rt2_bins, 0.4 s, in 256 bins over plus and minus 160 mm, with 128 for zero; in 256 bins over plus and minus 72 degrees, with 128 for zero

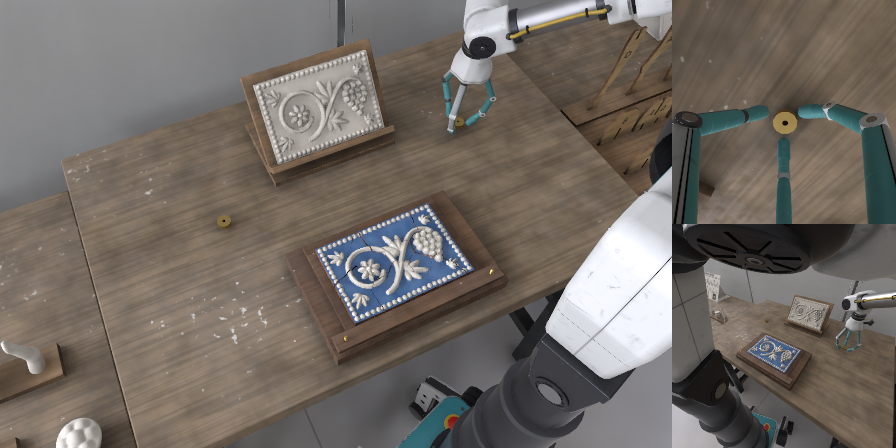R 509 -433 19, 0 1 -100, -98 19 0, 39, tips 0 -26 199, 22 13 199, -23 13 199. Base. Camera 26 398 997, 40 -37 -84, -68 -73 0

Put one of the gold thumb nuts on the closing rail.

0 128 128 129 128 128 127 210 128 131 128 125 126 128 131 126 128 128 128 128
